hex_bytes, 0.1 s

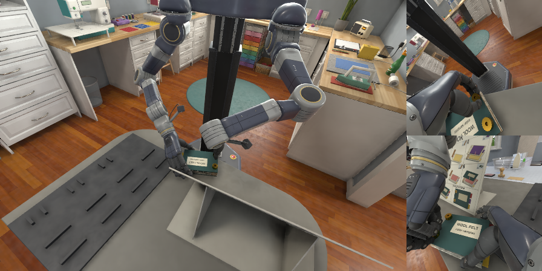R -5 573 457, 69 72 -9, -7 -7 -100, 96, tips 13 -15 121, 21 116 118, 2 93 125, -12 117 116, -28 114 95. L 93 556 483, -1 100 0, -22 0 -98, 14, tips 17 -32 123, 23 -60 124, 6 -62 125, -10 -43 56, -22 -42 51. Base. Camera 597, 5 69 73, 100 -7 0

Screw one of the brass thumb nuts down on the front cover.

8008008008008008001218008008008008008008008008008008008008008008008068007FF80D803A64FF5800800800800800800800800800800800800800800800800800800
